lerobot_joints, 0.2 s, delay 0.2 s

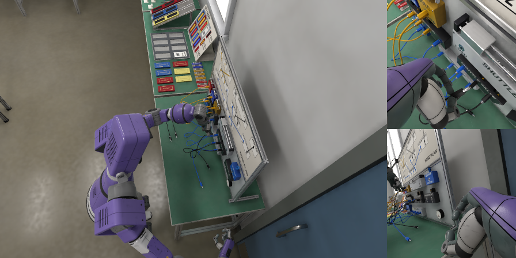R joints 59 46 -80 37 1 77 102, 475 -264 120, -10 86 -50, 80 37 47, 12, tips 18 28 106, 18 66 108, 6 43 74, -10 40 66. L joints 54 42 -23 96 50 -105 104, 515 268 247, 13 -62 -78, -28 -77 57, 0, tips 18 -35 106, 21 -56 108, 6 -45 62, -10 -43 56. Torso joints 526. Base. Camera 167 -446 1576, 17 50 -85, 98 -19 8
{"right_j1.pos": 58.6, "right_j2.pos": 46.1, "right_j3.pos": -79.6, "right_j4.pos": 36.6, "right_j5.pos": 1.0, "right_j6.pos": 76.5, "right_j7.pos": 102.4, "right_grip.pos": 12, "right_thumb_x.pos": 17.6, "right_thumb_y.pos": 28.0, "right_thumb_z.pos": 106.1, "right_index_x.pos": 17.7, "right_index_y.pos": 66.2, "right_index_z.pos": 107.8, "right_middle_x.pos": 6.5, "right_middle_y.pos": 43.3, "right_middle_z.pos": 73.8, "right_ring_x.pos": -10.0, "right_ring_y.pos": 39.9, "right_ring_z.pos": 66.1, "left_j1.pos": 54.0, "left_j2.pos": 42.1, "left_j3.pos": -22.8, "left_j4.pos": 96.2, "left_j5.pos": 50.3, "left_j6.pos": -104.6, "left_j7.pos": 104.0, "left_grip.pos": 0, "left_thumb_x.pos": 18.5, "left_thumb_y.pos": -35.3, "left_thumb_z.pos": 106.3, "left_index_x.pos": 20.9, "left_index_y.pos": -56.2, "left_index_z.pos": 107.8, "left_middle_x.pos": 6.4, "left_middle_y.pos": -45.3, "left_middle_z.pos": 62.4, "left_ring_x.pos": -9.9, "left_ring_y.pos": -43.0, "left_ring_z.pos": 55.6, "t1.pos": 525.6, "forward.pos": 0.0, "left.pos": 0.0, "turn_left.pos": 0.0}

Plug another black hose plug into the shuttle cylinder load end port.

{"right_j1.pos": 58.7, "right_j2.pos": 46.2, "right_j3.pos": -79.6, "right_j4.pos": 36.7, "right_j5.pos": 0.9, "right_j6.pos": 76.5, "right_j7.pos": 102.5, "right_grip.pos": 12, "right_thumb_x.pos": 17.6, "right_thumb_y.pos": 27.9, "right_thumb_z.pos": 106.1, "right_index_x.pos": 17.7, "right_index_y.pos": 66.2, "right_index_z.pos": 107.8, "right_middle_x.pos": 6.5, "right_middle_y.pos": 43.2, "right_middle_z.pos": 73.2, "right_ring_x.pos": -10.0, "right_ring_y.pos": 39.8, "right_ring_z.pos": 65.5, "left_j1.pos": 58.6, "left_j2.pos": 42.5, "left_j3.pos": -25.3, "left_j4.pos": 88.7, "left_j5.pos": 44.5, "left_j6.pos": -105.9, "left_j7.pos": 110.2, "left_grip.pos": 0, "left_thumb_x.pos": 19.2, "left_thumb_y.pos": -44.6, "left_thumb_z.pos": 101.1, "left_index_x.pos": 20.9, "left_index_y.pos": -46.3, "left_index_z.pos": 101.7, "left_middle_x.pos": 6.4, "left_middle_y.pos": -45.3, "left_middle_z.pos": 61.9, "left_ring_x.pos": -9.9, "left_ring_y.pos": -43.0, "left_ring_z.pos": 55.6, "t1.pos": 525.3, "forward.pos": 0.0, "left.pos": 0.0, "turn_left.pos": 0.0}
